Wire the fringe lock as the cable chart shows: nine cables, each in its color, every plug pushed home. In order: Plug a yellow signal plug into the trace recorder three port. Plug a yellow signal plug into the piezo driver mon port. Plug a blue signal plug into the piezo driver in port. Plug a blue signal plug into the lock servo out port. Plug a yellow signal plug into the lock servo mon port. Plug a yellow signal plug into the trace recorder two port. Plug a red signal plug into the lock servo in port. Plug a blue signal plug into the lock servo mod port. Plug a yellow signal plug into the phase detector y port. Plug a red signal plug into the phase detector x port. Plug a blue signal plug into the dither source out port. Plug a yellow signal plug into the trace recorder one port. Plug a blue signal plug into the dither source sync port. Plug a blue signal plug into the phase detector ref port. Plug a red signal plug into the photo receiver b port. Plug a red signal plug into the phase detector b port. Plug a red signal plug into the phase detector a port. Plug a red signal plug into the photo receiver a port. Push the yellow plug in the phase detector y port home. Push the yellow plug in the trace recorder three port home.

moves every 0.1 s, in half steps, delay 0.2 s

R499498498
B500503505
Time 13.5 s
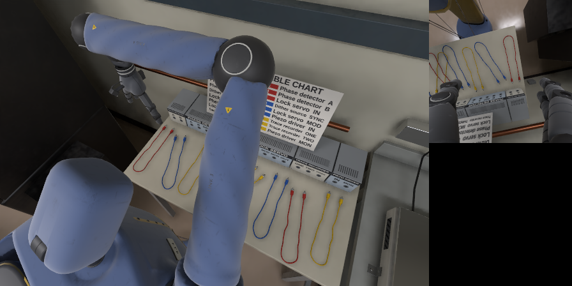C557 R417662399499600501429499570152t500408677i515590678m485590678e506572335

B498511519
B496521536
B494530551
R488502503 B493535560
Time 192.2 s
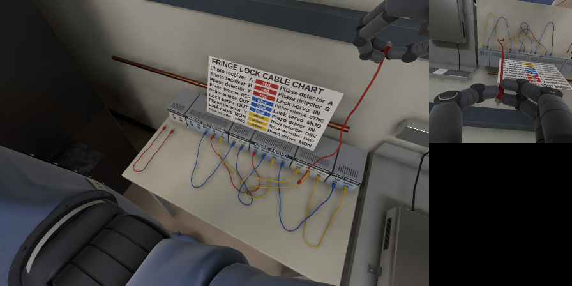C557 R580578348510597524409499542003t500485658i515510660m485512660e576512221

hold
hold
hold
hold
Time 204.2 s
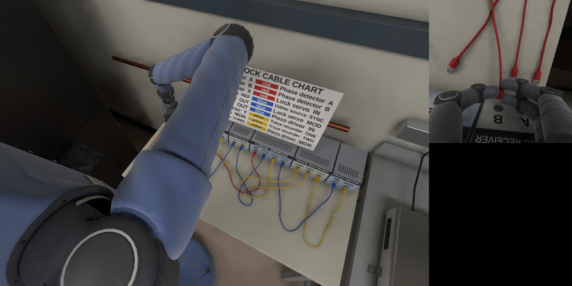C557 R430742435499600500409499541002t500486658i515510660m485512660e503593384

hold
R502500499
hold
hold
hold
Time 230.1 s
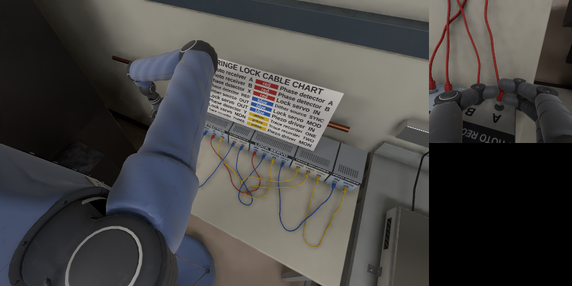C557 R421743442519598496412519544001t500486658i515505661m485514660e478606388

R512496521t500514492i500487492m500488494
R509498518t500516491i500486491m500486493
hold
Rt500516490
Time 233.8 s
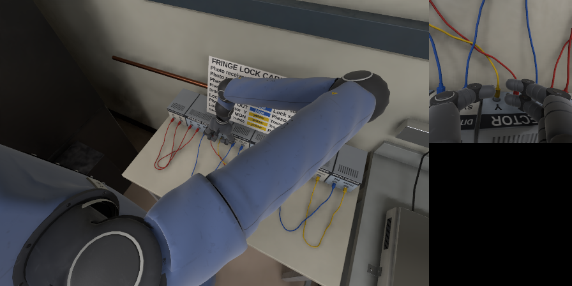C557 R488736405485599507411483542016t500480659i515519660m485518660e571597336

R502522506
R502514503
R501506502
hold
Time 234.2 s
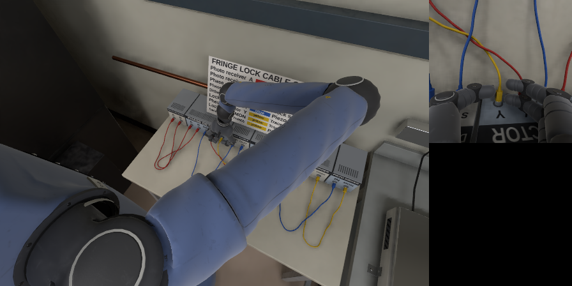C557 R489743407485599507411483542016t500480659i515519660m485518660e569602337

R497498499500500500500
Rt500503500i500497500m500497500
Rt500505500i500495500m500495500
Rm500495500
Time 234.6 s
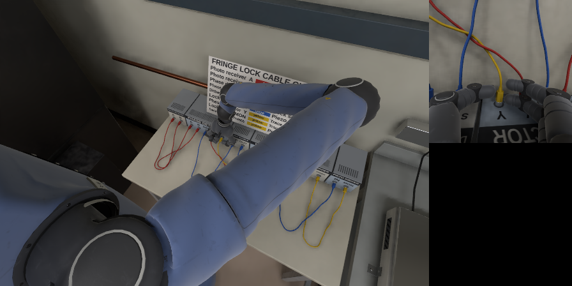C557 R489743407485599507411483542016t500480659i515519660m485518660e569603337

Rt500499500i500495500m500495500
Ri500495500m500499500
Ri500495500
Ri500495500m500501499
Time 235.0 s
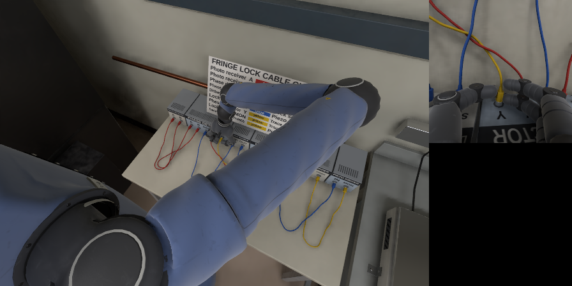C557 R489743407485599508411483542009t500482659i515513660m485514661e569603337

Rt500503499i500499500m500497499
Rt500510496i500495497m500492497
Rt500515492i500491494m500488494
Rt500517490i500488493m500486493
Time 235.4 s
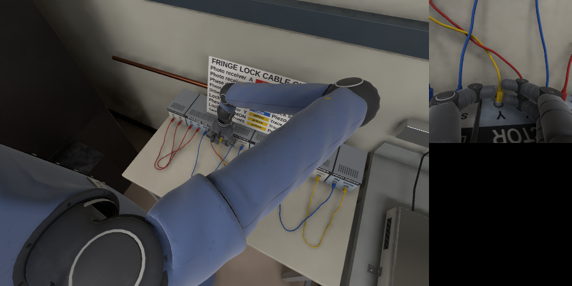C557 R489743407485599507411483542007t500482659i515509660m485514660e569603337

hold
Rt500513493i500490495m500487494
Rt500512494i500491495
Rt500512493
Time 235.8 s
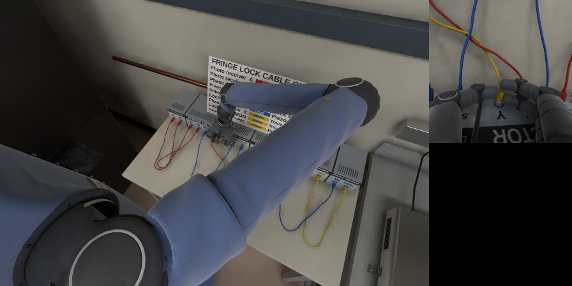C557 R489743407485599507411483542002t500486657i515508659m485513660e569603337

hold
R497498499t500510495i500492496m500489495
R498496501t500508496i500494497m500491496
R499496506t500505498i500496498m500493497
R501496509t500503499i500498499m500494498
R503496512
R507498517t500503499m500495498
hold
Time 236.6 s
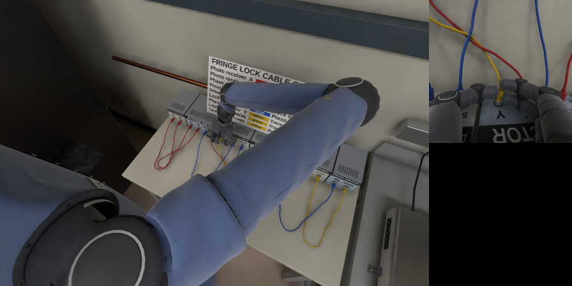C557 R489743407485599507411483542003t500485658i515508660m485513661e569603337

hold
Rt500504498
hold
Rt500505498i500496498m500495498
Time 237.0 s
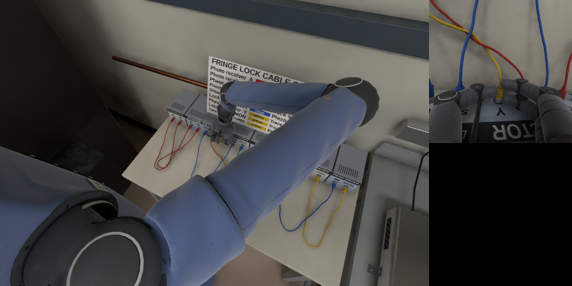C557 R490742408485599508410483541004t500484659i515509660m485512661e569603337

R501498504t500503498i500499498m500497498
R498498501t500499499i500504499m500502499
R498496501t500496500i500509500m500506500
R498492501i500509501m500506500
R499482498t500496501i500506501m500506500
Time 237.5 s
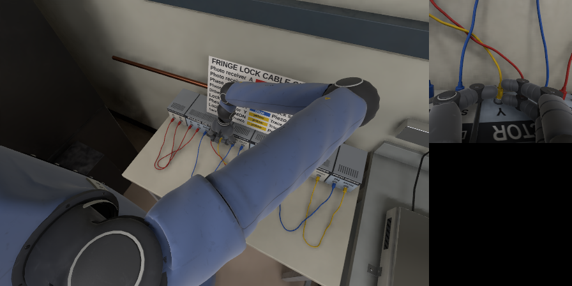C557 R490743408485599508410483541006t500484658i515511659m485513660e569603337

R500470493m500505500
R505458475t500499500e517472482
R510452455m500501500e527466468
R534462439m500499500e543472442
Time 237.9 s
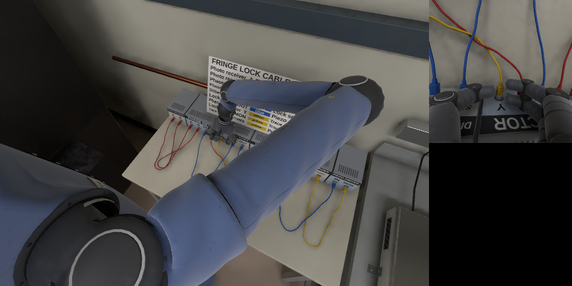C557 R490739407485599508411483542017t500479659i515518661m485520660e570601336

R561480430t500501500m500498500e555484420
R583490437e555486413
R594496449e549488415
R596498453e544486415
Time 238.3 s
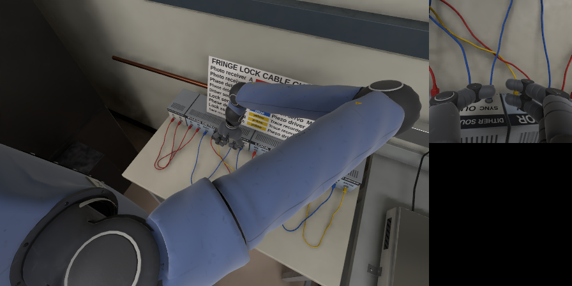C557 R500732394485599508411483542016t500480658i515518661m485519660e579594324

R595500448e540492413
R593498448e538490412
R592500451e533490416
R592500451e528492419
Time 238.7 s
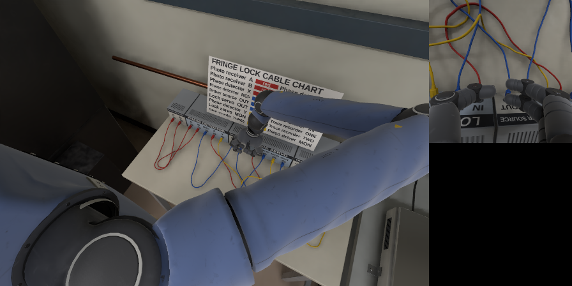C557 R521732383485599508411483542015t500480658i515518661m485519660e589591305

R593498452e525494418
R595502451e521496423
R595504451e517496428
R596498453
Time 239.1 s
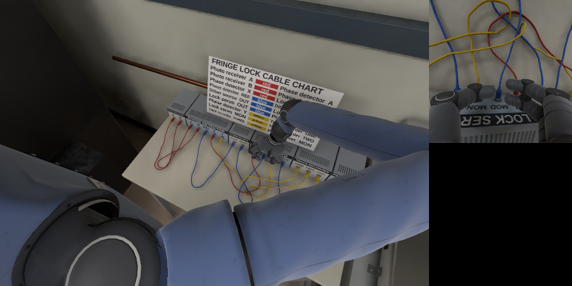C557 R542733372485599508411483542015t500480658i515518661m485519660e595589286

R595498451e513522412
R596500450e511526416
R597498447e508508432
R594498454e504494449
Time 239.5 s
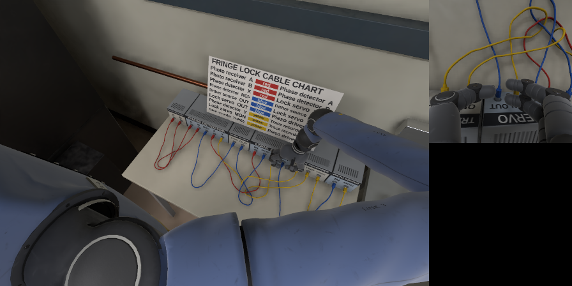C557 R564734361484598507411483542015t500480658i515518661m485519660e599590269

R592498458e503494457
R581498460
R572498459
R554496469
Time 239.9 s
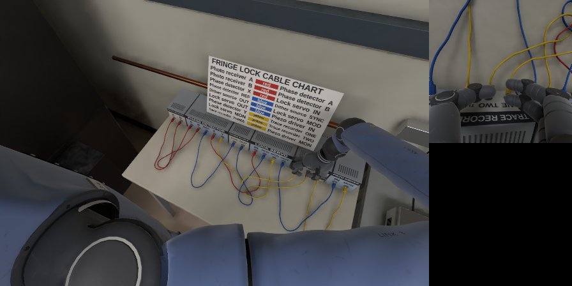C557 R585734352484598507411483542015t500480658i515518661m485519660e600589255

R539496476
R518496488
hold
hold
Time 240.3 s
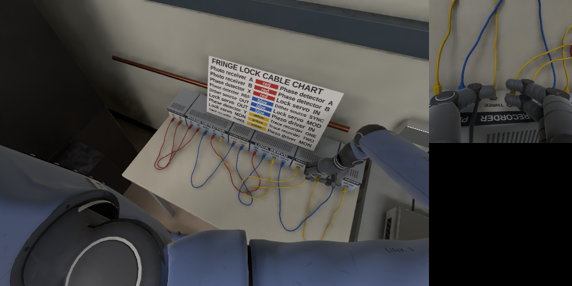C557 R596734345485599508411483542015t500480658i515518661m485519660e600589248

hold
hold
hold
R501516502
R506534506
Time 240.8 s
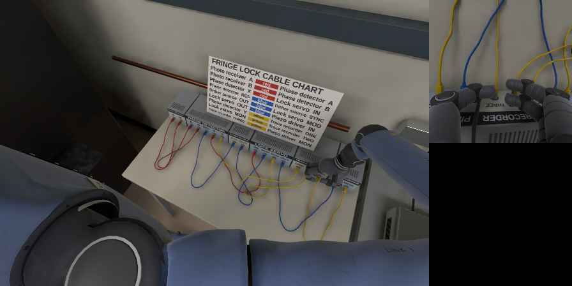C557 R596734345485599507411483542015t500480658i515518661m485519660e600589247

R504536507e500518529
R502528506e499510524
R502518503
R502510503
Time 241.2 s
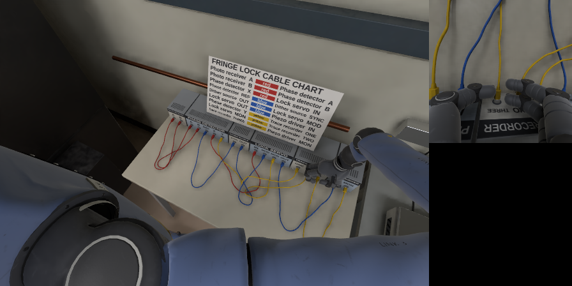C557 R597740346485599507411483542015t500480658i515518661m485519660e600592251

hold
hold
hold
Rt500504500i500494499m500495500
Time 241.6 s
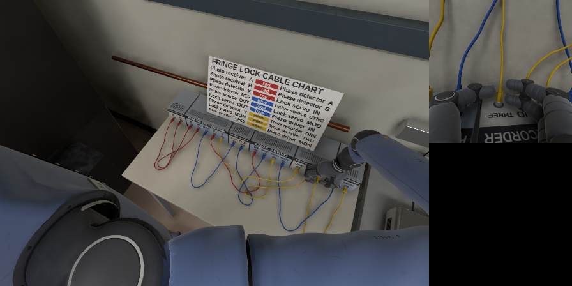C557 R598743347485599507411483542015t500480658i515518661m485519660e600593253

hold
Rt500504500m500495500
Rt500498500i500495500m500495500
Ri500496500m500500499
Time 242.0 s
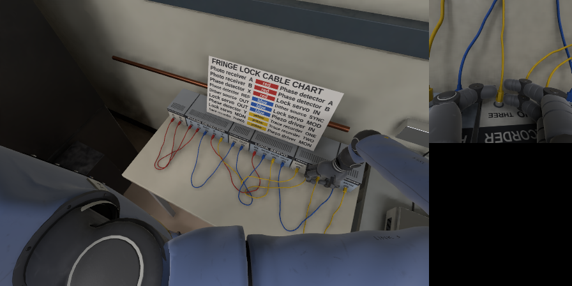C557 R598743347485599508411483542009t500483659i515514660m485515660e600593253

Ri500495501
Ri500495500m500501500
R497498499i500495500
Ri500494500
